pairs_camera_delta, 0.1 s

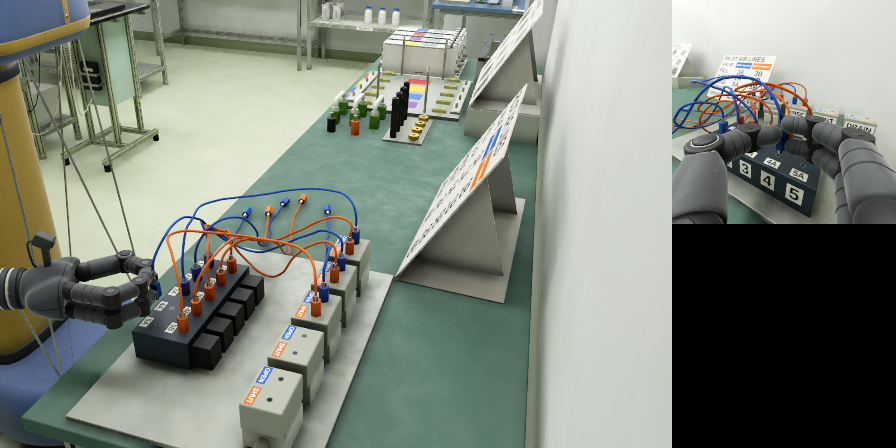R -264 85 878, 99 -3 14, 14 47 -87, 1, tips 0 -14 160, 15 6 159, -15 12 162. Camera 622, 2 -87 -49

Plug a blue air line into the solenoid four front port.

position x=+14 y=+1 z=+4 rotation rx=+0.1 ry=+0.9 rz=-0.2 grip=-1 thumb thumb_x=+0 thumb_y=+19 thumb_z=-13 index index_x=+0 index_y=-11 index_z=-7 middle middle_x=+0 middle_y=-18 middle_z=-11
